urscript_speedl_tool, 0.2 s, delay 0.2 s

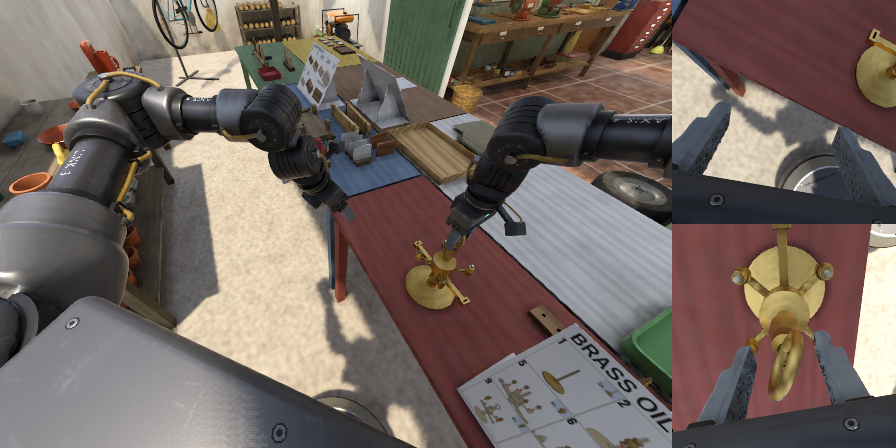R 291 472 365, 0 100 0, -83 0 -56, 49. L 7 440 448, 38 87 30, 62 0 -79, 84. Base. Camera 714, 0 75 66, 100 0 0

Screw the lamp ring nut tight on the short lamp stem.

speedl(in_tool([-0.003, -0.001, 0.000, 0.00, 0.01, -2.05]), a=5) # right
rq_move(100) # right
speedl(in_tool([0.000, 0.000, 0.000, 0.00, 0.00, 0.00]), a=5) # left
rq_move(61) # left
set_base([0.000, 0.000, 0.00])
